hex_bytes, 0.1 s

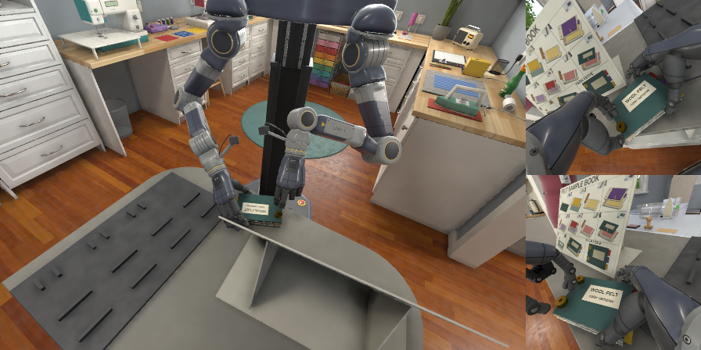R -4 573 457, 69 72 -10, -7 -7 -100, 96, tips 12 -14 121, 21 116 118, 2 93 125, -12 117 116, -28 114 95. L 96 543 481, 0 100 0, 21 0 98, 35, tips 15 -22 124, 24 -72 125, 6 -72 125, -10 -40 66, -21 -39 60. Base. Camera 597, 5 69 73, 100 -7 0

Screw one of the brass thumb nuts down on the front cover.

8008008008008008000008008008008008008008008008008008008008008008007FB803843800800800A22800800800800800800800800800800800800800800800800800800
